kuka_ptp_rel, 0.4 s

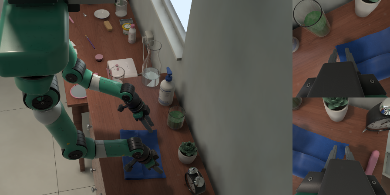R joints -8 8 70 5 -48 -10, 408 -129 999, 47 13 -87, 27 -96 0, 27. L joints -15 9 67 0 -48 -1, 407 91 998, 47 -13 -88, -26 -96 0, 27. Torso joints 595. Base. Camera 141 -1002 2420, 14 66 -74, 99 -14 7

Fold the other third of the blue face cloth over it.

R: PTP_REL {A1 0.27, A2 0.47, A3 -0.68, A4 0.67, A5 0.00, A6 -0.47}
L: PTP_REL {A1 0.02, A2 0.60, A3 -0.73, A4 0.01, A5 0.15, A6 -0.02}
